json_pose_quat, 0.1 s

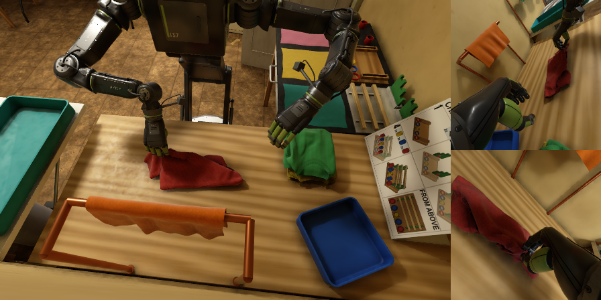R 458 -41 77, 0 0 -100, 98 19 0, 0, tips 17 46 121, 23 59 126, 5 54 124, -12 52 121, -28 54 109. L 452 358 232, 9 -10 -99, -66 74 -14, 35, tips 15 -22 124, 21 -72 125, 4 -72 125, -13 -72 122, -28 -75 109. Base. Camera 872 235 812, -51 -6 -86, -12 99 0
{"right": {"position": [0.458, -0.041, 0.077], "rotation": [0.000, 0.635, 0.772, -0.003], "gripper": 0.000, "thumb": [0.017, 0.046, 0.121], "index": [0.023, 0.059, 0.126], "middle": [0.005, 0.054, 0.124], "ring": [-0.012, 0.052, 0.121], "little": [-0.028, 0.054, 0.109]}, "left": {"position": [0.452, 0.358, 0.232], "rotation": [0.026, -0.353, 0.933, -0.063], "gripper": 0.035, "thumb": [0.015, -0.022, 0.124], "index": [0.021, -0.072, 0.125], "middle": [0.004, -0.072, 0.125], "ring": [-0.013, -0.072, 0.122], "little": [-0.028, -0.075, 0.109]}, "base": [0.000, 0.000, 0.000]}

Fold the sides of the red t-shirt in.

{"right": {"position": [0.461, -0.033, 0.120], "rotation": [0.005, 0.632, 0.775, 0.000], "thumb": [0.018, 0.067, 0.111], "index": [0.020, 0.042, 0.118], "middle": [0.004, 0.049, 0.121]}, "left": {"middle": [0.004, -0.071, 0.125]}}
